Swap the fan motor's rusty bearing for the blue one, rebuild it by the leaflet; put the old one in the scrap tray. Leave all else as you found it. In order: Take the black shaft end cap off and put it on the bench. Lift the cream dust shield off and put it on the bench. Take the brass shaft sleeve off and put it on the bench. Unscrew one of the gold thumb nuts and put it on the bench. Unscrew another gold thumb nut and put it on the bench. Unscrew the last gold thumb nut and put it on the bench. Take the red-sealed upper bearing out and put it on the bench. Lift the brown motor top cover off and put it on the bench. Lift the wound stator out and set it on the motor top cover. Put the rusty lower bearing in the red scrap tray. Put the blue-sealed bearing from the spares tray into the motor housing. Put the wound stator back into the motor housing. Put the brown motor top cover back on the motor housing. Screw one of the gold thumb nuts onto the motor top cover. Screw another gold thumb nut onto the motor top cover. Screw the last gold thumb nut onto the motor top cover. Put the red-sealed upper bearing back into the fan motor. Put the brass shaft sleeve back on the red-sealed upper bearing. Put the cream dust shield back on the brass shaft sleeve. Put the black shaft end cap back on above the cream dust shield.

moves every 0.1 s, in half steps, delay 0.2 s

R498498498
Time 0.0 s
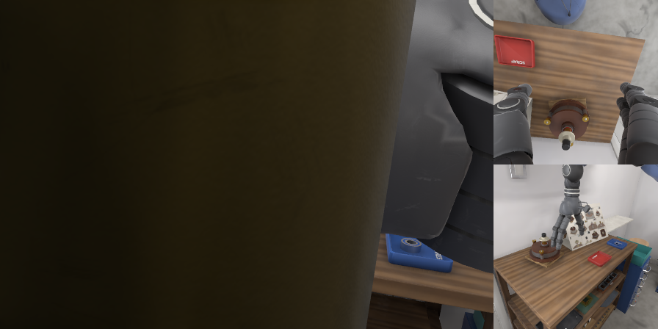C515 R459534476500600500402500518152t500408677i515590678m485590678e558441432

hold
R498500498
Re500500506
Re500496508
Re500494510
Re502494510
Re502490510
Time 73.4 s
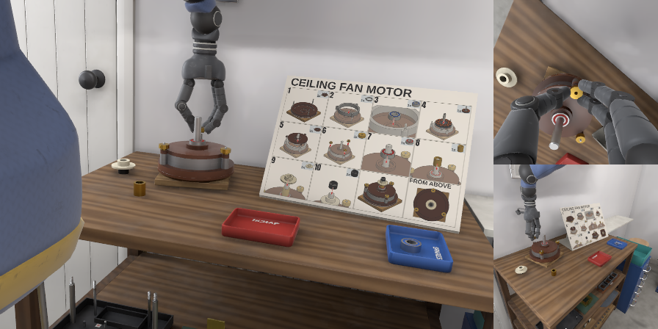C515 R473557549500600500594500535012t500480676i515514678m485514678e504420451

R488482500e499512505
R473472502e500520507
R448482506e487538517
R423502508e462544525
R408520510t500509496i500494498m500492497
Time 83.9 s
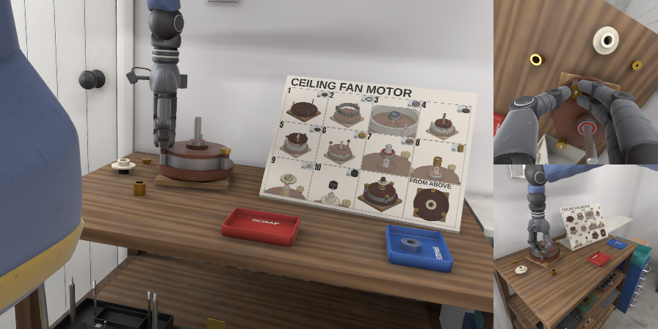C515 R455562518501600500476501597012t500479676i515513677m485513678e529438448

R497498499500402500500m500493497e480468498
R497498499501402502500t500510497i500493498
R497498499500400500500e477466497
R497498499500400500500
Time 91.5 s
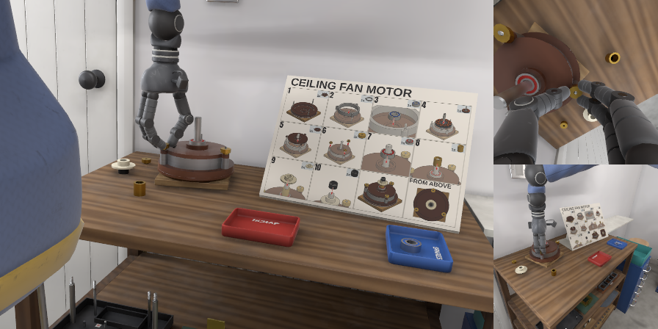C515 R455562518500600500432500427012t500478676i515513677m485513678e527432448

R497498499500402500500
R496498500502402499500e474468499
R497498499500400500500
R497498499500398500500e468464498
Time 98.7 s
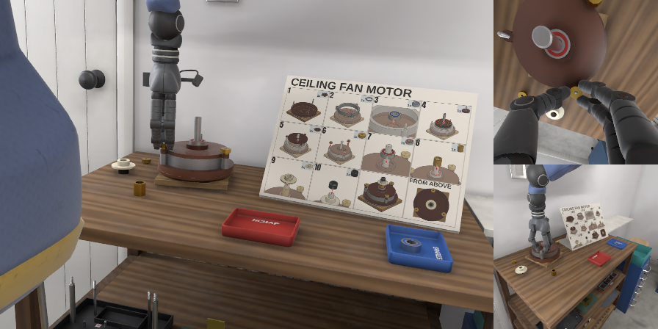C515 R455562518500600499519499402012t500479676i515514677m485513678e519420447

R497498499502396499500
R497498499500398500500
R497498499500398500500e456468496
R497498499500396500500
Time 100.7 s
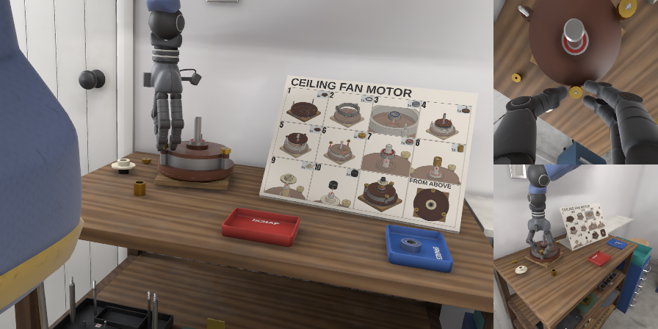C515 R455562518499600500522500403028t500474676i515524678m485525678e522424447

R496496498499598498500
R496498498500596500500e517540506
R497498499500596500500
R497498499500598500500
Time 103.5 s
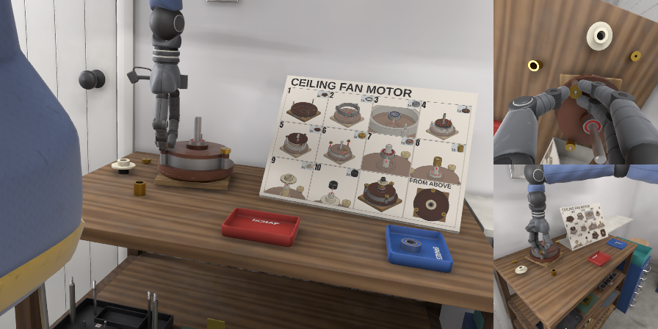C515 R455562518500600500491500600012t500478676i515513678m485512678e535456449

R498496497500402500500
R499496498500402500500
R497496499500402500500m500491496e488472500
R499496498500402500500
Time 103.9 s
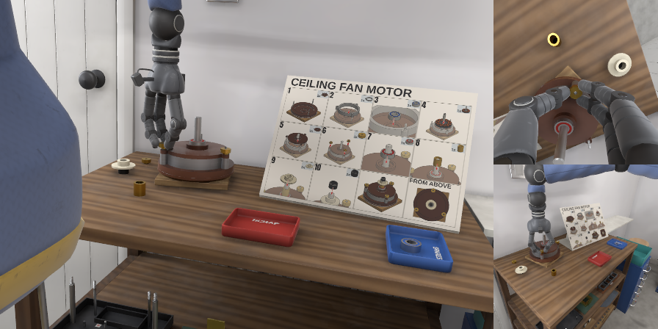C515 R455562518500600500426500568012t500478676i515513677m485512678e533449449

R499496498500402500500
R497496499500402500500e482468501
R497496499500404500500
R499496498502404499500
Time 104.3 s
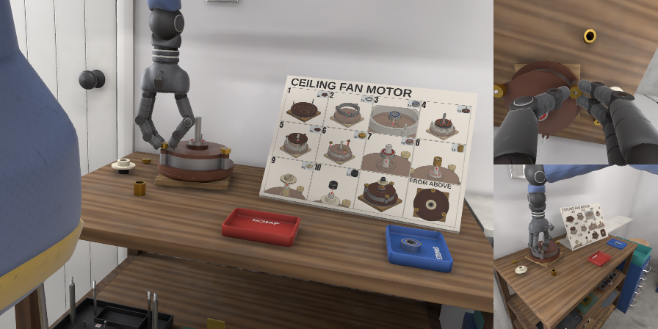C515 R455562518500600500401500489012t500478676i515513677m485512678e530440448

R499496498500402500500
R497496499500402500500e478464499
R497496499500402500500
R497496499500402500500
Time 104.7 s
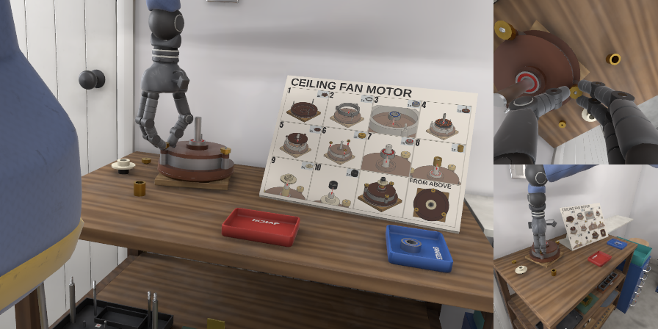C515 R455562518500600500428500431012t500478676i515513677m485512678e528435448

R499496498500402500500
R498496501500402500500e476466498
R497496499500402500500
R497496499501398502500e472462496
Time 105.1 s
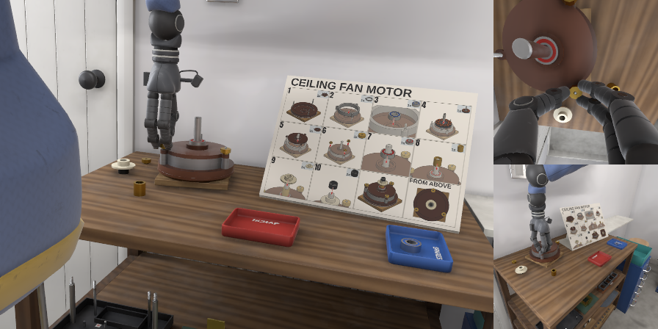C515 R455562518500600499495499400012t500478676i515513677m485512678e523427447

R497498499501398502500
R497496499502398499500
R498496501500398500500
R497498499500398500500e461468497
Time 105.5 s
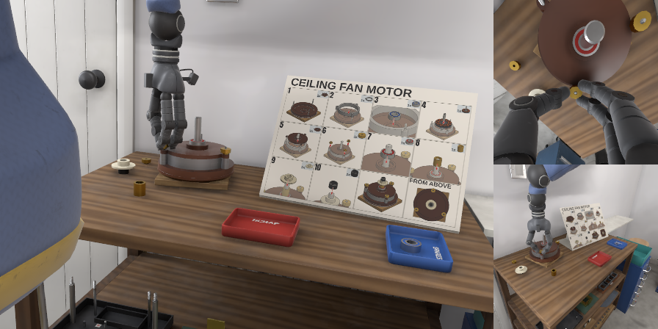C515 R455562518500600499566500425011t500478676i515513678m485512678e517418446

R497496499501398502500
R497496499501398502500
R497498499500396500500t500505498i500495498m500495498e451468496
R497498499500394500500t500501500i500499500m500499500
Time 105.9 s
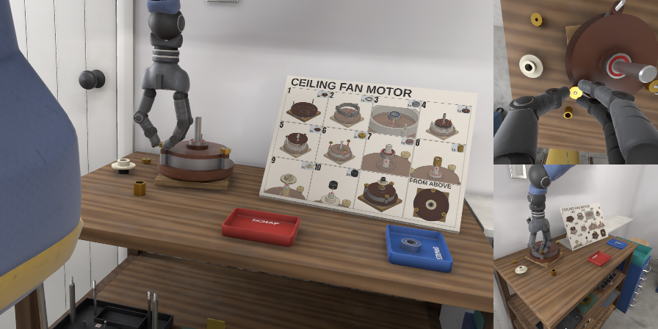C515 R455562518500600500600500504011t500479676i515513677m485512678e507408445

R496496500500420500500t500499500i500501500m500501500
R496496498500500500500t500498500i500503500m500503500
R497498499500572500500t500496500i500504500m500503500e548540511
R499500498500600500500t500495500i500508500m500507499
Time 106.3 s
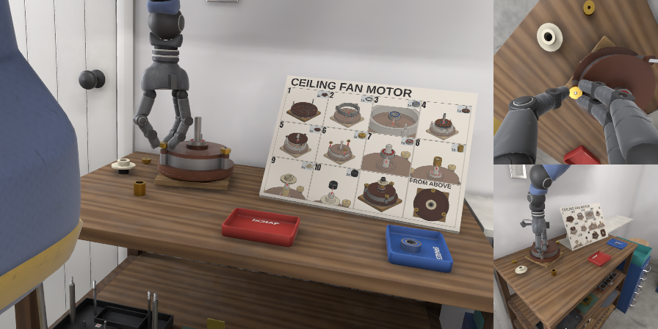C515 R454562518501600499585500553014t500477676i515514678m485514678e499402444

R499500498502604499500t500497500i500509500m500510499
R496498498502602499500t500501500
R496496498500602500500t500501500m500505500
R496498498500602500500e534548510
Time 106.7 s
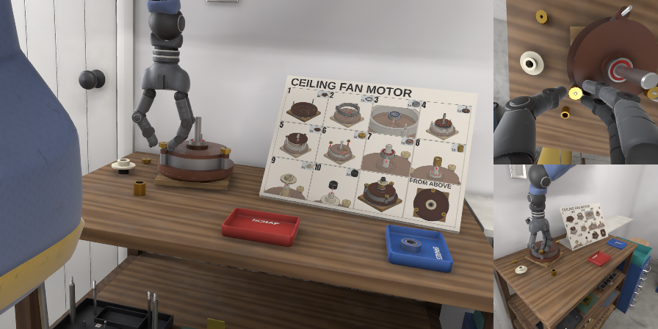C515 R455562518500600500598500482027t500473676i515522678m485522677e510410445

R497498499499602498500t500500501m500499501
R497498499499602498500e526544508
R497498499502602499500
R498500497500602500500e523542507
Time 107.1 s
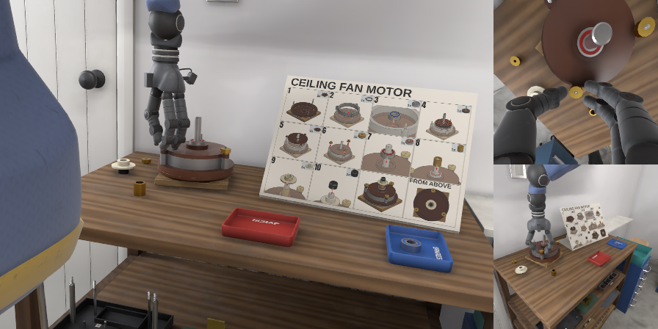C515 R454562518500600500557500418029t500474676i515525678m485525678e518419446

R499498498500600500500
R497498499500598500500
R497498499499596498500
R497498499499596498500e511540507
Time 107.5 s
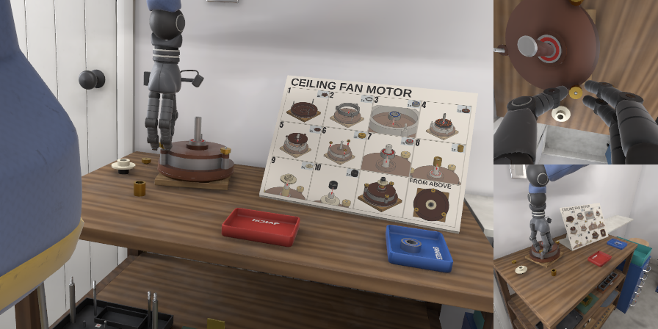C515 R455562518499600500483500402028t500474677i515525678m485524678e524428447

R495498499500598500500
R496498498500598500500e510536506
R499498498499596498500
R497496499502598499500
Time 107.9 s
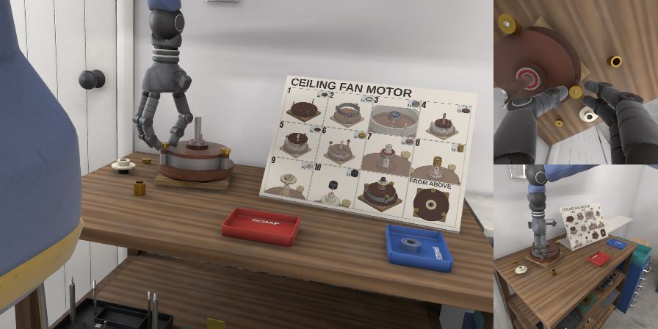C515 R455562518500600500415500448028t500474677i515525678m485524678e530438448

R496500498500598500500
R499500498500598500500e508538505
R497498499499596498500
R497496499500596500500e507532503
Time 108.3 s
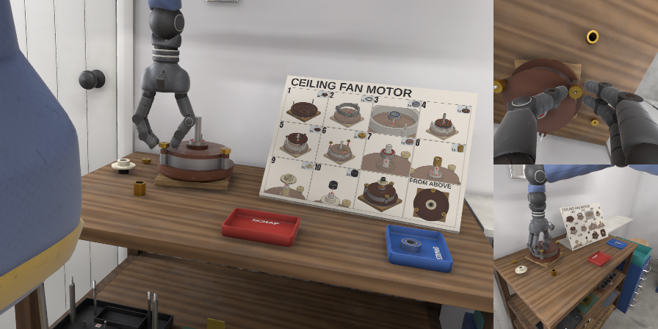C515 R455562518500600500402500520028t500474677i515525678m485524678e533446448

R496498498500598500500
R499498498500598500500t500506500i500496501m500494500
R497500499500598500500e502532503
R499498498499596498500t500506500i500495500m500494500
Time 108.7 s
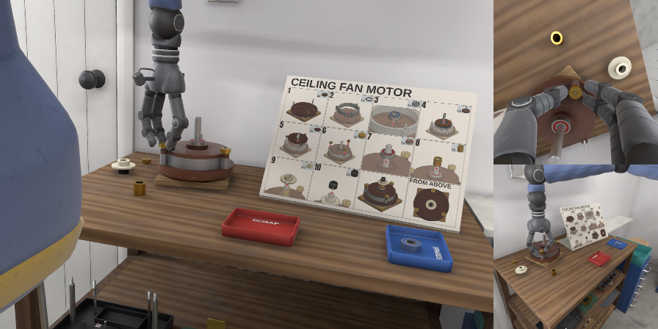C515 R455562518500600500435500576028t500474677i515525678m485524678e534451449

R496496498500594500500t500500499i500494500m500494500
R495498499502592499500t500500499i500494499m500494499e499524503
R496498500502566499500i500494499m500494499
R496498500500528500500i500494500m500499500
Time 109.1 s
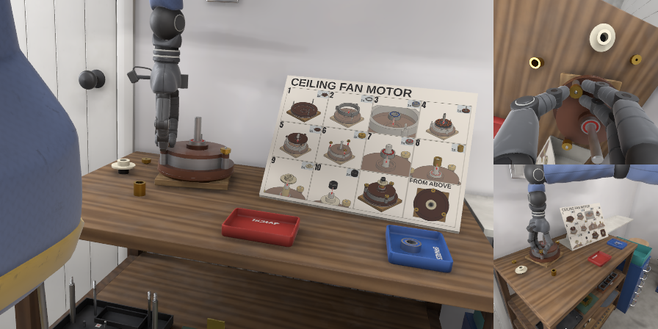C515 R455562517500600500503500600018t500477677i515519678m485517679e535457449

hold
R498498497i500495500
R498498497500498500500t500505499i500498499m500496499
R496498498500472500500t500508497i500496497m500493497e489466502
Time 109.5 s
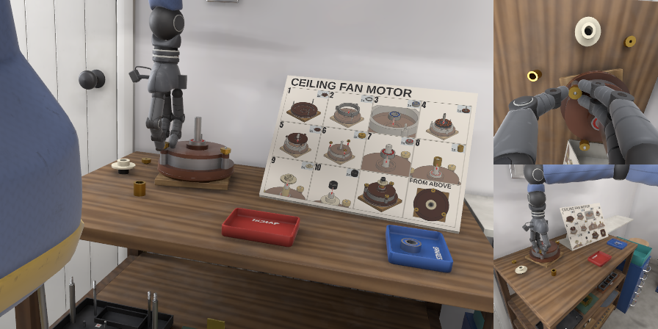C515 R455562518500600500524500597016t500476677i515514679m485515679e535459449

R496498498500438500500t500509497i500495497m500492497e488450500
R497496499500418500500i500494497
R499496498500408500500t500509497i500493498m500492497e493474500
R499496498500402500500t500511496i500492497m500491496
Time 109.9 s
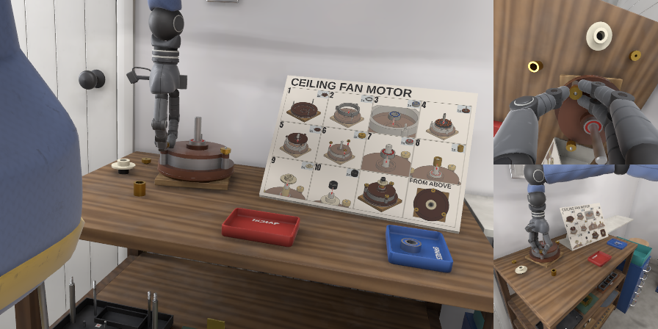C515 R454562518500600500484500599013t500478676i515513678m485514678e534451449

R497494499500402500500e488470500
R497496499500402500500
R497496499500402500500
R497494499500402500500e486468499
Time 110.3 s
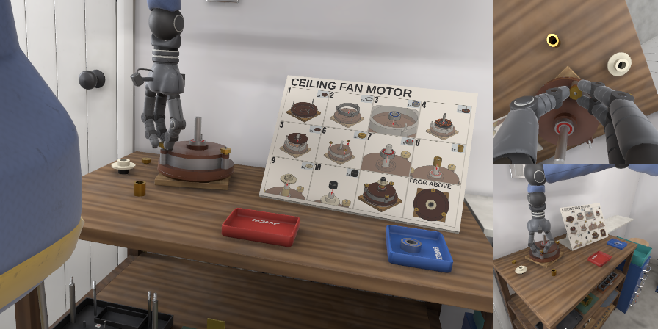C515 R455562518500600500421500562012t500478676i515513678m485513677e531444449

R497496499500402500500
R497496499502402499500e483466499
R497496499500404500500
R497496499500408500500e495488499
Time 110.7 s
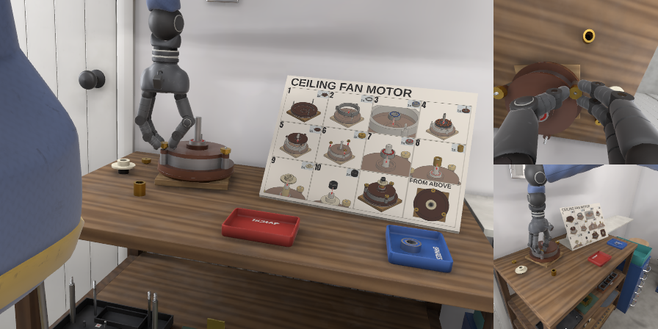C515 R455562518500600500400500500012t500478676i515513678m485513677e529438448

R497496499500412500500
R497496499500414500500
R497496499500410500500e480468498
R497496499500406500500
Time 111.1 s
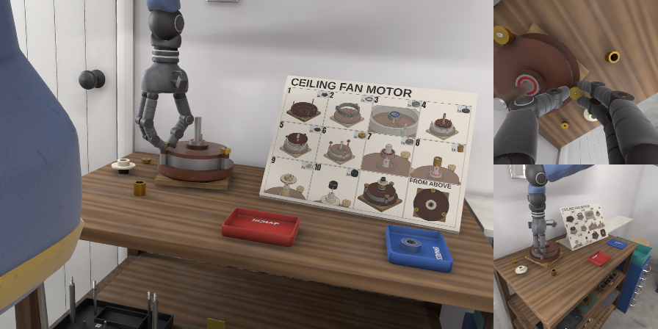C515 R455562518500600500429500430012t500478676i515513678m485513677e526432448

R497494499500402500500
R497496499500398500500e473464498
R497496499501398502500
R497496499501398502500
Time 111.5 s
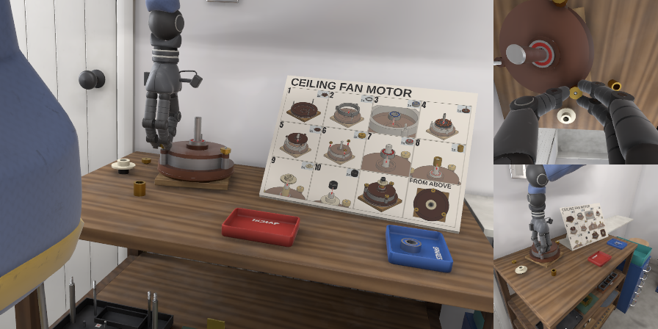C515 R455562518500600499486499401012t500479676i515513678m485513677e522425447

R497496499500398500500e466464497
R497498499500398500500
R497496499500396500500
R497496499500396500500e462466495
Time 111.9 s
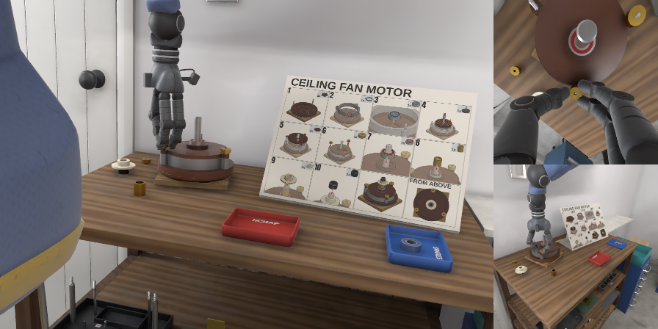C515 R455562518500600499560499420012t500479676i515513678m485513677e515416446

R499496498501398502500
R497496499501396502500
R498498497500394500500e451468496
R498498497500396500500
